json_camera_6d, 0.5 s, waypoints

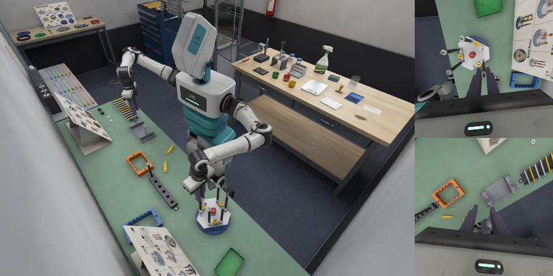R -443 -168 1328, 0 71 71, 2 -71 71, 37. L -32 262 955, 0 71 71, -72 49 -50, 14. Base. Camera 1935, 0 -70 -71
{"right": {"position": [-0.443, -0.168, 1.328], "rotation": [-1.000, -0.016, 0.017, 0.023, -0.707, 0.707], "gripper": 0.037}, "left": {"position": [-0.032, 0.262, 0.955], "rotation": [0.699, 0.505, -0.507, -0.715, 0.493, -0.495], "gripper": 0.014}, "base": [0.000, 0.000, 0.000]}

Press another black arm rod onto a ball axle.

{"right": {"position": [-0.442, -0.168, 1.328], "rotation": [-1.000, -0.016, 0.017, 0.023, -0.707, 0.707], "gripper": 0.037}, "left": {"position": [-0.033, 0.277, 0.970], "rotation": [0.699, 0.505, -0.506, -0.715, 0.494, -0.495], "gripper": 0.000}, "base": [0.000, 0.000, 0.000]}
